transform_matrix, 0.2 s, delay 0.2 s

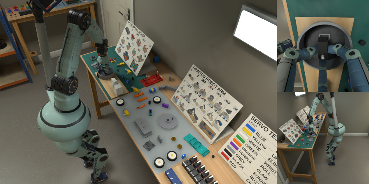R 314 261 908, 0 4 -100, 87 -49 -2, 18, tips 0 -18 146, 16 8 146, -13 7 146. Base. Camera -110 -1071 2008, 34 63 -70, 88 -48 -1
matrix: 0.488 0.873 -0.001 0.314 0.872 -0.487 0.042 0.261 0.036 -0.022 -0.999 0.908; gripper: 0.018; thumb: 0.000 -0.018 0.146; index: 0.016 0.008 0.146; middle: -0.013 0.007 0.146
base: 0.000 0.000 0.000

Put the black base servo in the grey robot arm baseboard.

matrix: 0.511 0.860 -0.008 0.317 0.859 -0.510 0.047 0.262 0.036 -0.030 -0.999 0.906; gripper: 0.003; thumb: 0.001 -0.004 0.139; index: 0.002 -0.004 0.136; middle: -0.004 0.001 0.141
